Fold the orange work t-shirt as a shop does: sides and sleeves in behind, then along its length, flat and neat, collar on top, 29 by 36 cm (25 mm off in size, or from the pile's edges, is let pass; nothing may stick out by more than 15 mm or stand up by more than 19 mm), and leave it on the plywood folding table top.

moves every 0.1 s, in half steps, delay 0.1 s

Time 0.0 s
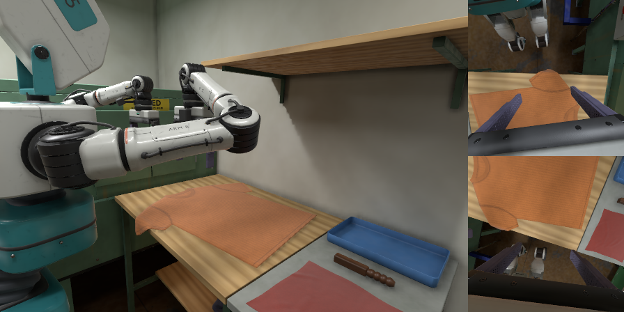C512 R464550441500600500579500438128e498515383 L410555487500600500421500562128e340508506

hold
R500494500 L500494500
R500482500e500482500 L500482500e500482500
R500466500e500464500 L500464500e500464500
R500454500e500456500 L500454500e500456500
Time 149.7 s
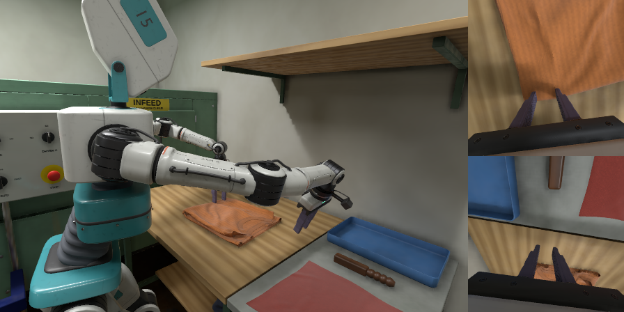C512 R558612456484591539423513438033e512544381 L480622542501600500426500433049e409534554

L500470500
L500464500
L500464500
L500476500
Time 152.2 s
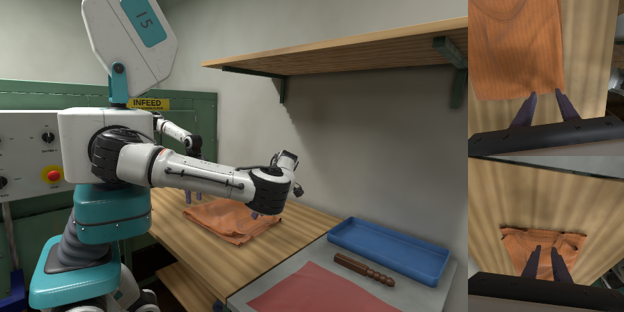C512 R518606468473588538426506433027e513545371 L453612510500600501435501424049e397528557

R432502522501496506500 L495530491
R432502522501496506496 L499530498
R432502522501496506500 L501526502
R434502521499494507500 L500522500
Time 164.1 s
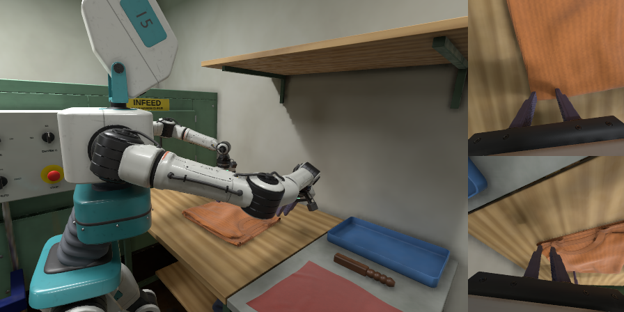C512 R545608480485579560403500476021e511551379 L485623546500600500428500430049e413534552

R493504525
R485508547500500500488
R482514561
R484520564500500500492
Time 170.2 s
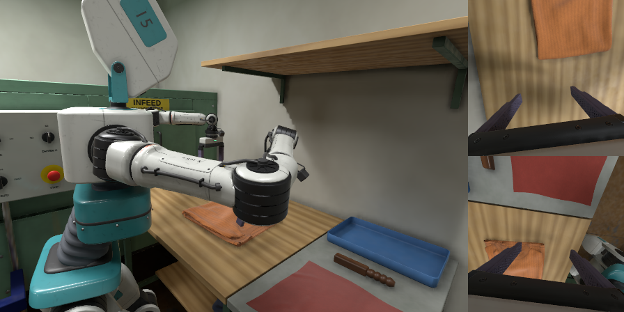C512 R514588428480595524425501433126e506535341 L468591569500600500433500426128e393523558

hold
hold
hold
hold
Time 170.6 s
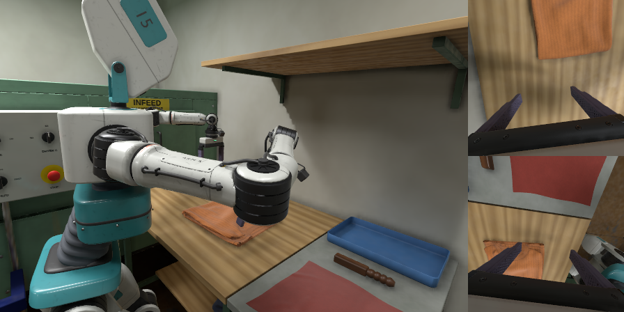C512 R514588428479595523425500434126e506535341 L468590569500600500433500426128e393523558

hold
hold
hold
hold
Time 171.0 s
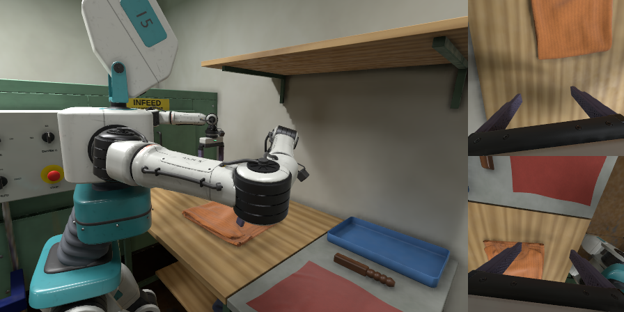C512 R514588428479595523425500433126e506535341 L468590569500600500433500426128e393523558

hold
hold
hold
hold
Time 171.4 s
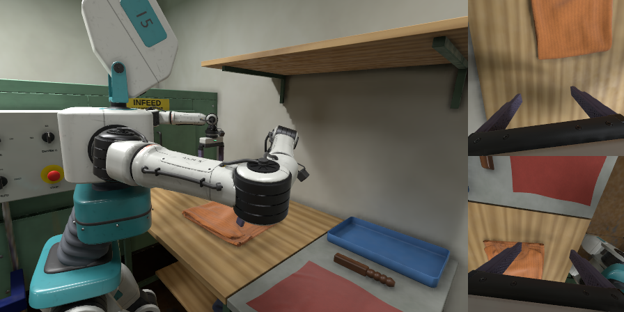C512 R514588428479595523425500433126e506535341 L468590569500600500433500426128e393523558

done
